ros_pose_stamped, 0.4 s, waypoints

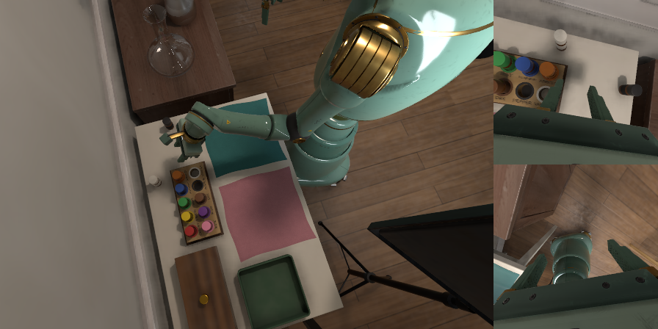R 391 -128 961, 0 0 -100, 0 -100 0, 110. L 406 493 917, 35 36 -86, 70 -71 -1, 45. Base. Camera 81 637 1738, 13 -25 -96, -88 -48 0
right_pose: {position: {x: 0.3914, y: -0.1281, z: 0.9610}, orientation: {x: 1.000, y: 0.000, z: 0.000, w: 0.000}}
right_gripper: {position: 0.1100}
left_pose: {position: {x: 0.4059, y: 0.4929, z: 0.9172}, orientation: {x: -0.893, y: -0.365, z: -0.240, w: 0.103}}
left_gripper: {position: 0.0449}
base: {forward: 0.0000, left: 0.0000, turn_left: 0.000}

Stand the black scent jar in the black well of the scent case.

right_pose: {position: {x: 0.3916, y: -0.1281, z: 0.9609}, orientation: {x: 1.000, y: 0.000, z: 0.000, w: 0.000}}
left_pose: {position: {x: 0.5084, y: 0.4185, z: 0.9123}, orientation: {x: -0.893, y: -0.367, z: -0.240, w: 0.099}}
left_gripper: {position: 0.0437}
base: {forward: 0.0001, left: 0.0000, turn_left: 0.000}
